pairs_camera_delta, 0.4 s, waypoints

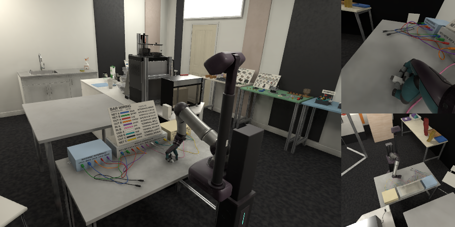R 13 371 1622, 13 99 -11, -93 9 -34, 5, tips 18 31 106, 18 58 108, 6 43 72, -10 41 64, -21 39 58. Base. Camera 901, 4 -94 -34

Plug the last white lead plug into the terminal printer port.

position x=+0 y=-11 z=-2 grip=-5 thumb thumb_x=+2 thumb_y=+16 thumb_z=-8 index index_x=+3 index_y=-14 index_z=-8 middle middle_x=+1 middle_y=+0 middle_z=-5 ring ring_x=+0 ring_y=+0 ring_z=-4 little little_x=+1 little_y=+0 little_z=-3 | base forward=+0 left=+0 turn_left=+0.0
